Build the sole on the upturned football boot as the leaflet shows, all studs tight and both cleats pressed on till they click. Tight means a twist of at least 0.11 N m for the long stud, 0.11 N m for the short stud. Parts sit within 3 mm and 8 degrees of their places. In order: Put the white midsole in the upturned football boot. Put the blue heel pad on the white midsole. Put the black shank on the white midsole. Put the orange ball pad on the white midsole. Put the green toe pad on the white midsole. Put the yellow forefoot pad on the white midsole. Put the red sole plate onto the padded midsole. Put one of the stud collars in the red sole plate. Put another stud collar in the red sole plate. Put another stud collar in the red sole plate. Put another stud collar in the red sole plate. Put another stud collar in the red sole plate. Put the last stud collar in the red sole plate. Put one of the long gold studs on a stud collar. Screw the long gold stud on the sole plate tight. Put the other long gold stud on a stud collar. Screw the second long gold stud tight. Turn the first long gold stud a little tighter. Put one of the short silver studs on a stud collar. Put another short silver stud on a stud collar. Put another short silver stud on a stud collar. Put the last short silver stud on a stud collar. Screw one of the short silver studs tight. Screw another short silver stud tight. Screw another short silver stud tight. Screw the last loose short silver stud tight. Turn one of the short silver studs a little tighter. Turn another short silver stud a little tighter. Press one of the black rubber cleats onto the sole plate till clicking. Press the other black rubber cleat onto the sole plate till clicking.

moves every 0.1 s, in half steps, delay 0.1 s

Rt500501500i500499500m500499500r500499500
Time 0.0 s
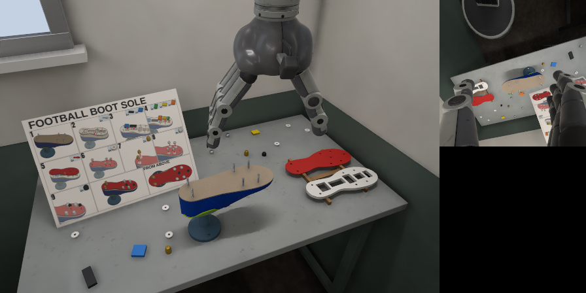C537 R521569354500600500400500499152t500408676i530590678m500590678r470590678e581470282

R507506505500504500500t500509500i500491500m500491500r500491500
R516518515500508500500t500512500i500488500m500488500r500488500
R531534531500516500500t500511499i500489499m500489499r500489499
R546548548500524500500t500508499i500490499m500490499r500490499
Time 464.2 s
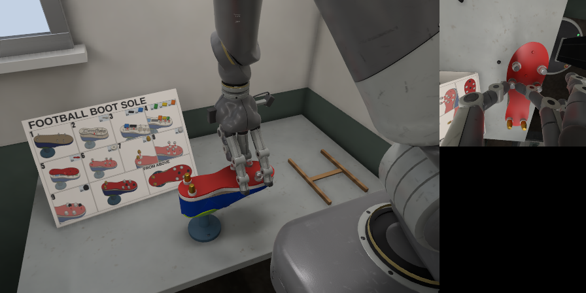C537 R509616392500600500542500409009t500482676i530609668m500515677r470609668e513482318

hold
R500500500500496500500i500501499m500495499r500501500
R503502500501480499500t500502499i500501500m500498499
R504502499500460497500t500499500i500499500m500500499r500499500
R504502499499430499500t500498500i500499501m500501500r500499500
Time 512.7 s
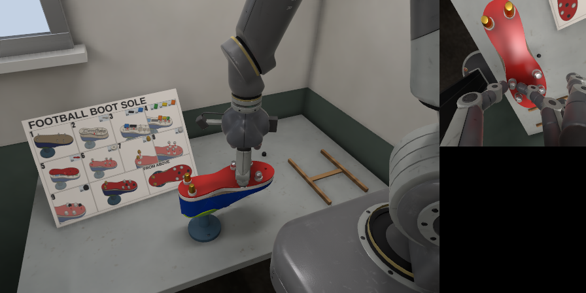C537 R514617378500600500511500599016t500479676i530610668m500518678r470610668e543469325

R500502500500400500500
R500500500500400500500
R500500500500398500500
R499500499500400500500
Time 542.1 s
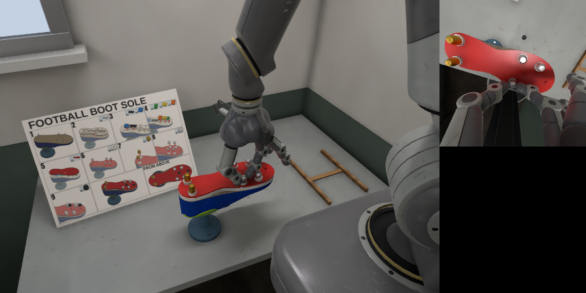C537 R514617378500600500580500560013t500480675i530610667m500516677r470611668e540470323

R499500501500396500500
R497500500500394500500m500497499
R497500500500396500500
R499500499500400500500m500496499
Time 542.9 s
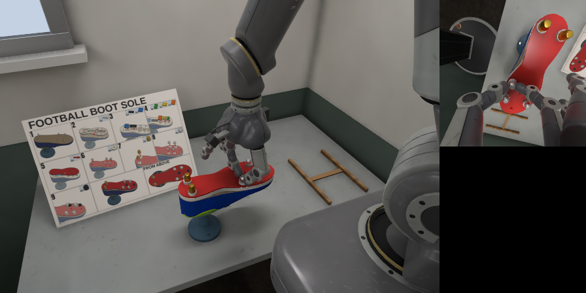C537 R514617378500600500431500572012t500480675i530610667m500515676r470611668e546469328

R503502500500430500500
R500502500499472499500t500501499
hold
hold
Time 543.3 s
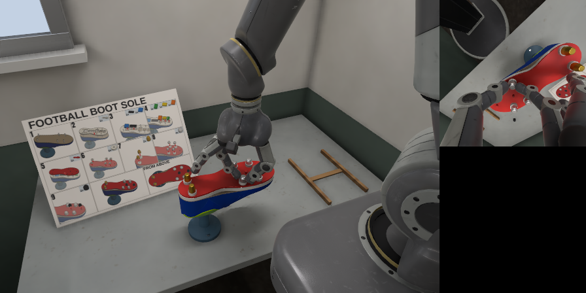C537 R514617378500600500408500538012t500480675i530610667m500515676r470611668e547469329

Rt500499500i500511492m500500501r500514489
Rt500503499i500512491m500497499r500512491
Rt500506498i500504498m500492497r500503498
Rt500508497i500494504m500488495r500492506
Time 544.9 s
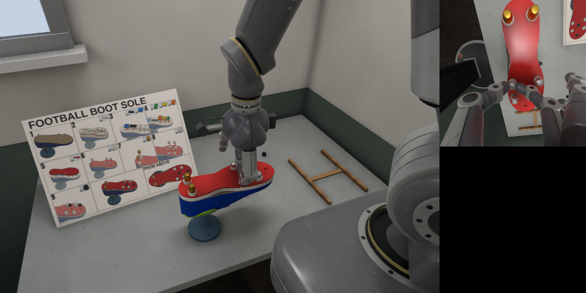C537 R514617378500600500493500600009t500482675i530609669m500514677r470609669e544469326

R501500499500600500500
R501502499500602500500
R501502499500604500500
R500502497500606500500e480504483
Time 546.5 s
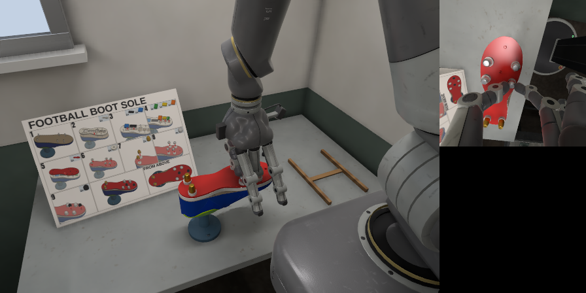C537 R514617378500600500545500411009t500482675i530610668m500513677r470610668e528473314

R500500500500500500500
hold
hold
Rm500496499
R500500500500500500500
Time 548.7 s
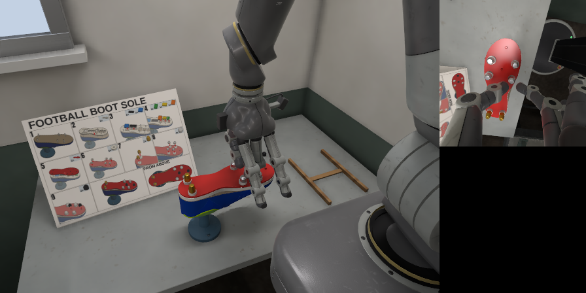C537 R514611378499600500546500411015t500479675i530617664m500518677r470616664e534471312

Ri500506495m500502501r500506495
Rm500501500r500503497
Rt500499501i500502498m500501500
Rt500490504m500511503r500504497
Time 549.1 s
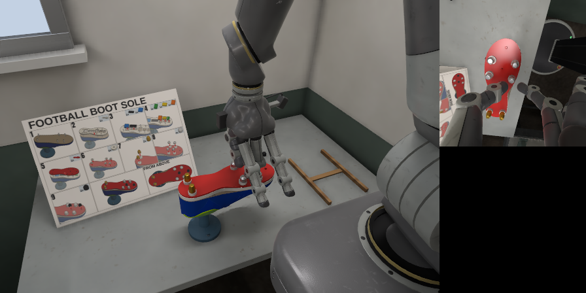C537 R514611378500600500546500411018t500478676i530623658m500519678r470622660e534471312

Rt500468508i500501499m500533507
Rt500444504i500503497m500550504r500503497
Rt500440497m500558497
Rt500456493m500542493
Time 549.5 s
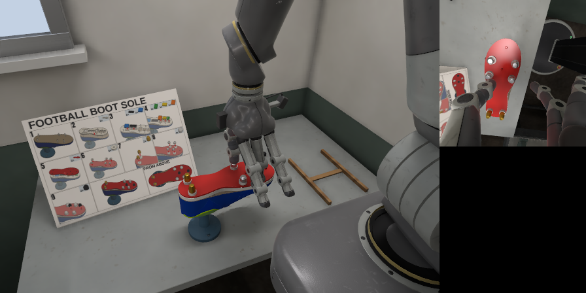C537 R514611378500600500546500411093t500442684i530622659m500558685r470625657e534471312

hold
Rt500489496
hold
Rt500501499i500502498m500496500
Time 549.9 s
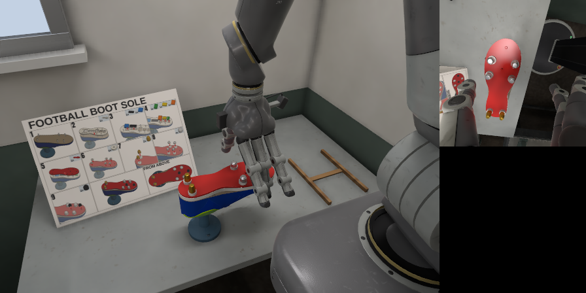C537 R514611378500600500546500411152t500409677i530623659m500590678r470624657e534471312

R500508503499494499500t500511499m500488500
R500516503499486499500m500488500
R499514501499470499500t500510499m500489499
R499506501499452499500t500508499m500489499
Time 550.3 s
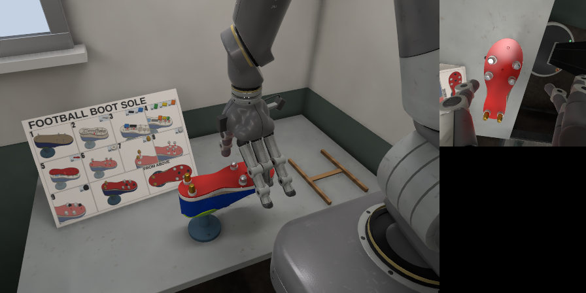C537 R514613378501600499553499415136t500419676i530622660m500578678r470624657e532472313

R500502500499440499500t500507500m500489500
R500502500499438499500t500507500m500488500
R500502500499438499500t500507500m500487500
R500504500499438499500t500507500m500488500
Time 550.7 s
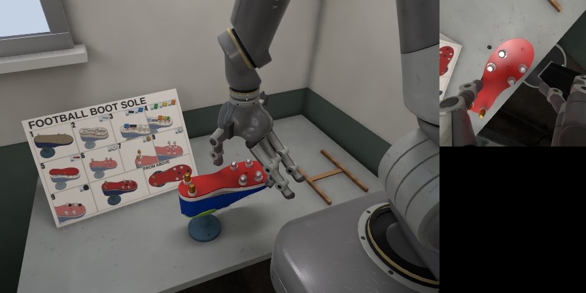C537 R514613378502600499581498442117t500426676i530622660m500566678r470625657e534471316

R499504501499438499500t500508499m500488500
R499504501499438499500t500508500m500488499
R500502500500438497500t500509499m500488494
R500502500500438497500t500510500m500488489
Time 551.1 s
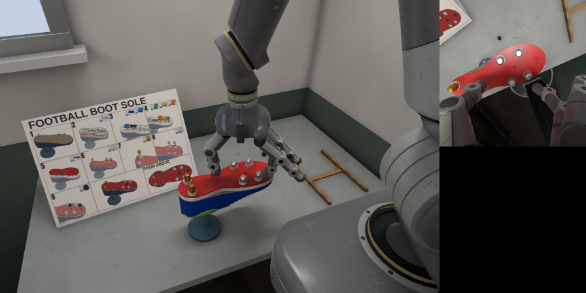C537 R514614378504600500600496492091t500435676i530622660m500549677r470625657e536471318

R500502500500438497500t500510500m500487484
R500504500500438497500t500510500m500488488
R500504500502438496500t500510499m500489493
R500502500503438497500t500512493m500490498
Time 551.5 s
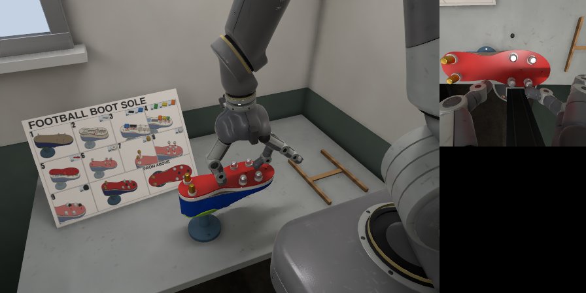C537 R514615378506600502594494534066t500445676i530622660m500534662r470625657e538470320

R501502499501440499500t500512488m500488499
R501502499501440499500t500512484m500495500
R500502500503438497500t500512488m500495500
R500502500503438497500t500509493m500497500
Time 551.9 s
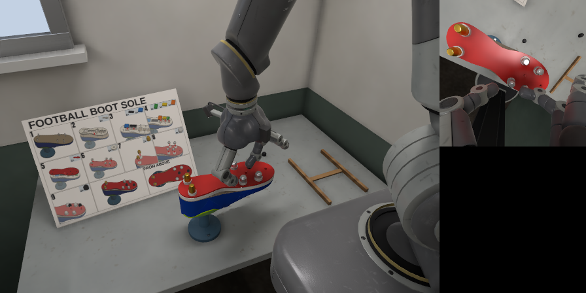C537 R514616379505600507563491577037t500462662i530622660m500522660r470625657e541469320

R501504499501438499500t500507498
R501502499501440499500t500505500
R500500500503446500500t500505500
R501502499503456500500t500507500
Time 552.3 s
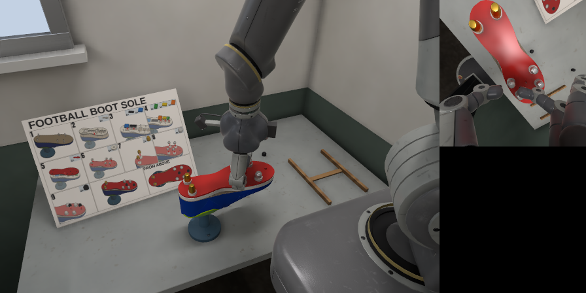C537 R514616378502599511520489597026t500470658i530622660m500519660r470625657e544469321

R503502500500470500500
R501502501500484500500t500505500
R500500500500492500500t500500499m500498499
R500500500t500502499i500501499m500494498r500496503
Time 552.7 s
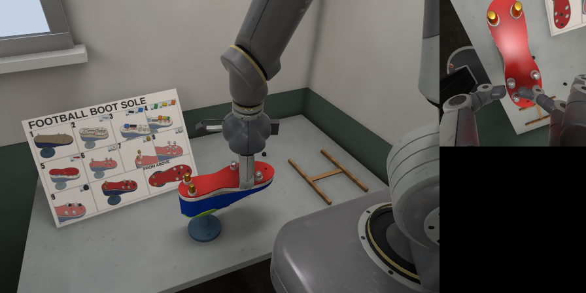C537 R514617378500599512500488599020t500476658i530622660m500519660r470625657e546468321

Rt500500499i500503497m500499500r500500501
Rt500503499i500501499m500496498r500497503
R500502500t500502500i500505496m500503501r500503498
R500512500t500502501m500503501
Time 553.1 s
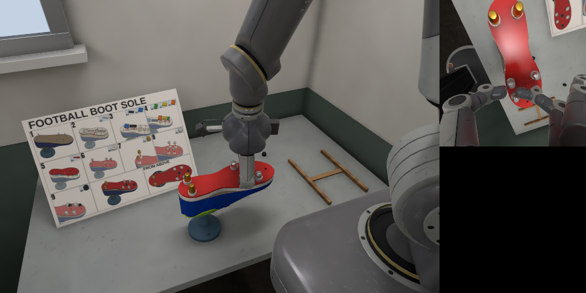C537 R514617378500599512499488599015t500477657i530620661m500515659r470623659e546468321

R500520500i500504496
R500520500
R501516499
R501508499
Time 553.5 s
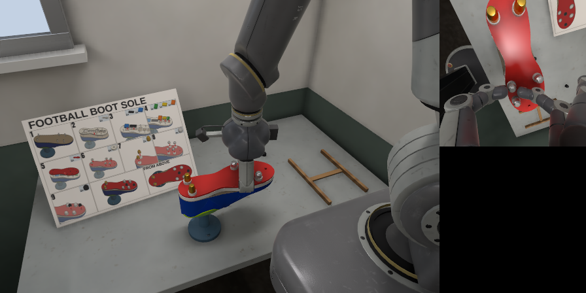C537 R514620378500599512499488599017t500479658i530624657m500518660r470625657e543469323

hold
hold
hold
Rt500506500m500495500
hold
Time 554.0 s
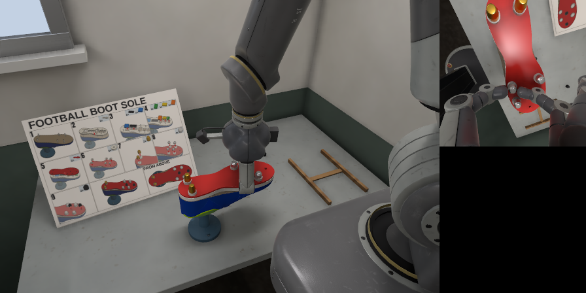C537 R514621378500599512499488599016t500479658i530625657m500518660r470625657e542470324

hold
Rt500499500m500499500
Rt500501498i500497503m500495497r500498502
Ri500495504r500497503
Rt500503498i500494505r500496503
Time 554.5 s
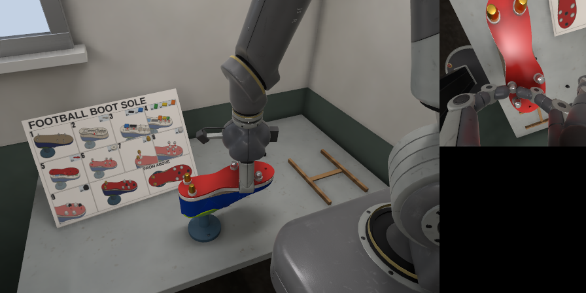C537 R514621378500599512499488599011t500482658i530624657m500516660r470625657e542470324

Ri500495504
Rr500498502
Ri500498502r500496503
R499500499500502500500
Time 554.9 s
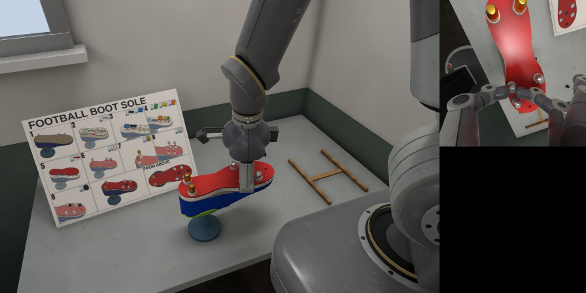C537 R514621378500599512500488599009t500482657i530619662m500515659r470620660e542470324

R499500499500504500500r500498502
R499500499500508500500m500495498r500499501
R500500500500512500500
R500500500500522500500r500501499
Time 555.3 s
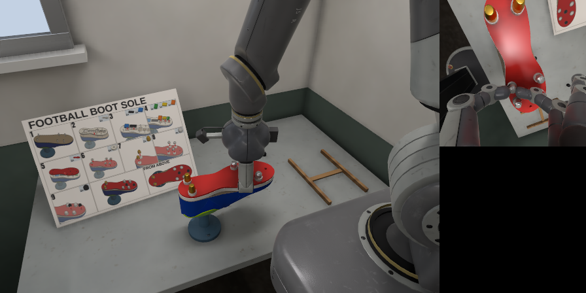C537 R514621378500599512503488599009t500483657i530617663m500515660r470619662e542470324

R500500500500532500500
R500500500500536500500
R500500500501538499500
R500502500501538499500
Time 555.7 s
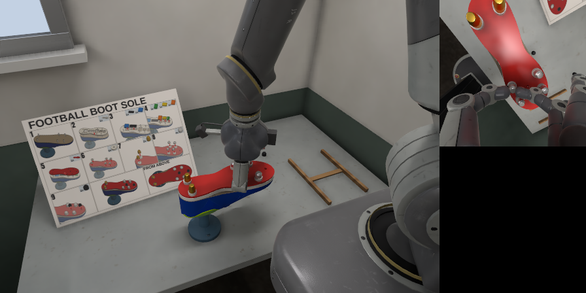C537 R514621378503599511524488596009t500483657i530617663m500515660r470616664e540470323

R500502500500538500500
R500502500500538500500t500503499i500499501m500494497e478506490
R500502500500538500500i500498501m500493497r500502498
R500502500500538500500m500492496
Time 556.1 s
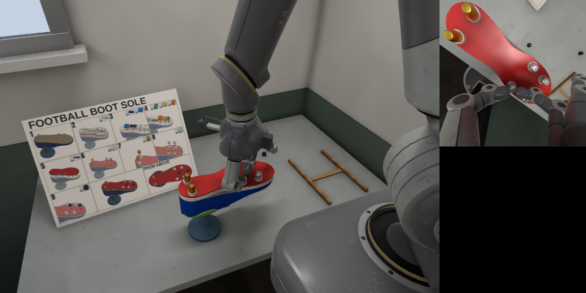C537 R514621378506599511548488587009t500483657i530617663m500515660r470616664e536471321

R500502500500538500500t500504498m500491495r500502499
R500502500500538500500t500505498i500497502m500490495
R501502501500538500500
R501502501500538500500t500506497i500496503m500489494r500499500
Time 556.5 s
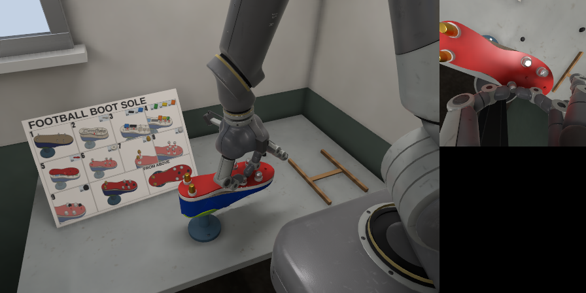C537 R514621378509599508574488567009t500483657i530615665m500515660r470616664e532472320

R501502501500538500500i500496503m500488494r500497502
R501504501500538500500t500507497r500495504
R501504501500540500500i500497502m500487493r500493504
R501502501500538500500
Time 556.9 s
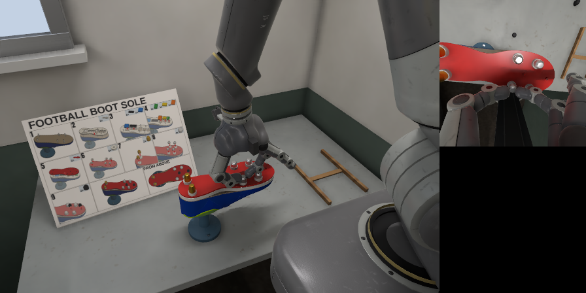C537 R514621378511599505590488543009t500483657i530610668m500515660r470615665e528474319

R501502501500538500500t500508496i500497501m500486492r500497502
R500502503501538499500t500509496i500497502m500485492r500497502
R500502503501538499500
R501502501500538500500t500510495i500497502m500484491r500495503
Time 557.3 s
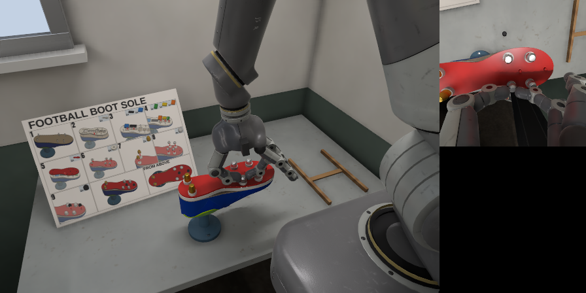C537 R514621378512599502598488518008t500483657i530607670m500514660r470609669e525475318

R501504501500540500500
R501504501500540500500t500510494i500497501m500483489r500496502
R503502500500538500500t500511494i500497501m500482489
R503502500500538500500i500497501m500481488r500497502
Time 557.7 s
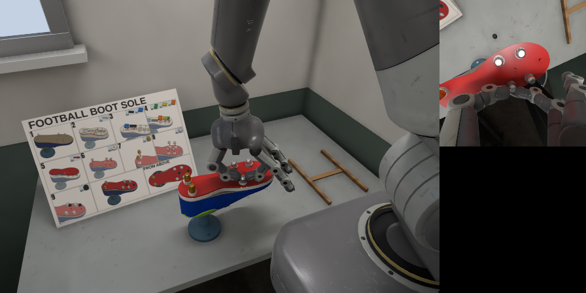C537 R514621378512599499598488485008t500483657i530604672m500514660r470604672e521477317

R503502500500540500500
R503502500500534500500t500512493i500498501m500480487r500497501
R503502500500522500500
R504502502500516500500t500513493i500497502m500479486r500497501
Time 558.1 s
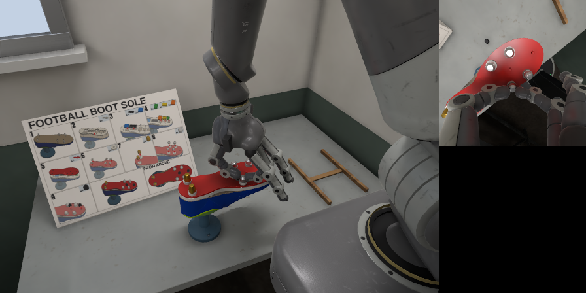C537 R514621378511599496591488461008t500483658i530601673m500514660r470602673e518478316

R500500500500496500500
Rt500514492i500497502m500477485r500497502
hold
Ri500497501r500497501
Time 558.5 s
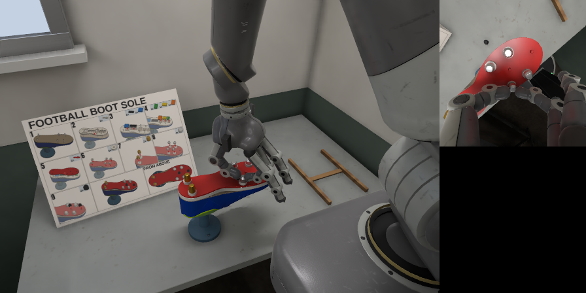C537 R514621378511599496590488458008t500483658i530598675m500514660r470598675e518478316

hold
Rt500509495i500499500m500484491
Rt500502499i500502500m500496498r500501500
Rt500499500m500501500r500502500
Rt500497500i500501500m500503500
Rt500496500m500504500
Rt500496500m500504500
Ri500512493r500511494
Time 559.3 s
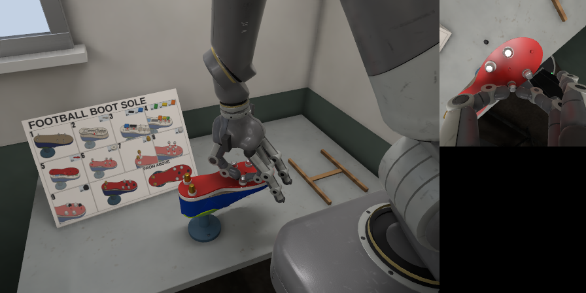C537 R514621378511599495590488458011t500482658i530597676m500516660r470597676e518478316

Ri500517490r500517490
Ri500516490r500520487
Ri500516489r500515489
R501496501500498500500i500512491r500512491
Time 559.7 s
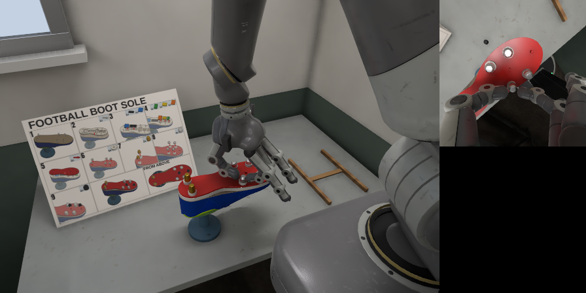C537 R514621378511599495590488458017t500479657i530611667m500519660r470612667e518478316

R500486503500488500500i500509493r500508494
R498478507500470500500i500504496
R496484514500440500500
R492494521500416500500i500502498r500501499
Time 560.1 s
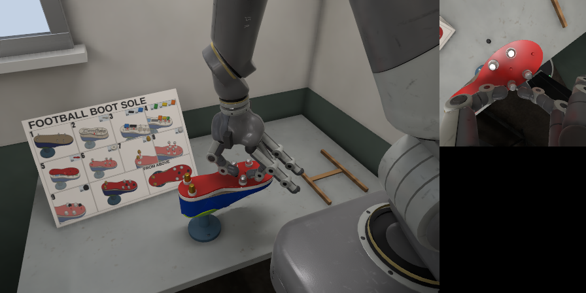C537 R514618379511599497594488468017t500479657i530623658m500519660r470624658e521477316

R490498525500406500500i500505496
R490498525500404500500
R492498526500404500500i500502498
R492500526500406500500
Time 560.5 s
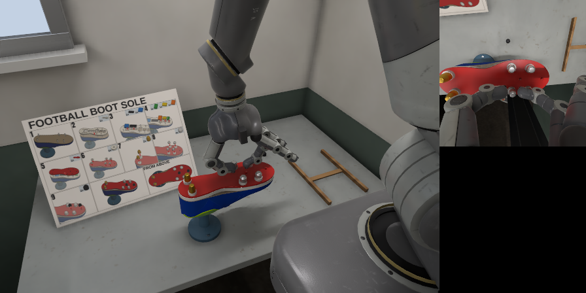C537 R512617384511599504593488536017t500479657i530625657m500519660r470624657e527474320

R493500525500406500500
R493502525500410500500
R496508522500420500500
R496514517500438500500
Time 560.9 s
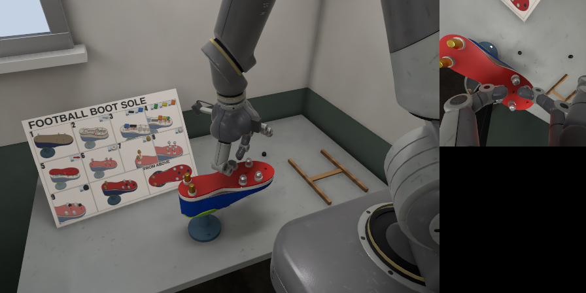C537 R510617390506599510546488588017t500479657i530625657m500519660r470625657e533473325

R498516507501468501500
R499514501
R500508500
hold
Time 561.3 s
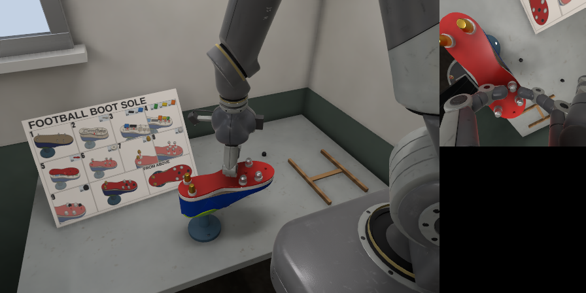C537 R509621392502599512518488598017t500479657i530625657m500519660r470625657e533474329

hold
Rt500502500m500498500
Rt500505500m500495500
hold
Rt500504500m500495500
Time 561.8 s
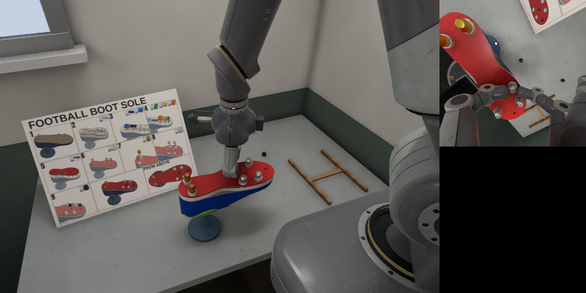C537 R509621392502599512519488597014t500480657i530625657m500517660r470625657e533474329

Rt500499500m500499499
Rt500501499i500497502m500495497r500497502
Rt500502498i500495504m500494497r500496503
Ri500495504r500495504
Ri500496504r500496504
Rr500496503
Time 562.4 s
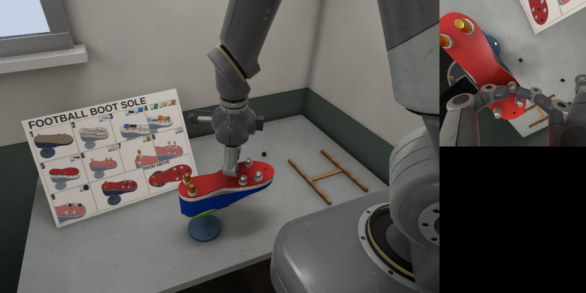C537 R509621392502599512519488597010t500482657i530620660m500515660r470621660e533474329

Ri500497502
Ri500500499r500499500
R499502499500502500500i500501499r500500501
R499500499500508500500i500500501
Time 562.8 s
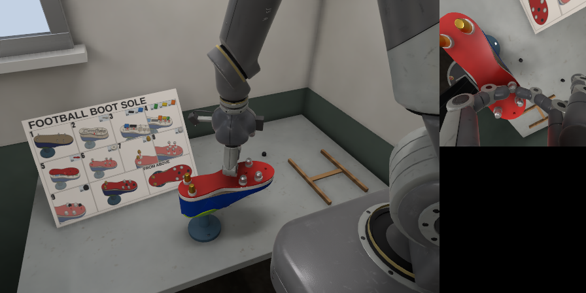C537 R509621392502599512519488597010t500482657i530617664m500515660r470617663e533474329

R499500499499516499500
R499502499499524499500i500498501r500499500
R500502500500532500500i500502498r500502498
R501502499500538500500r500501499
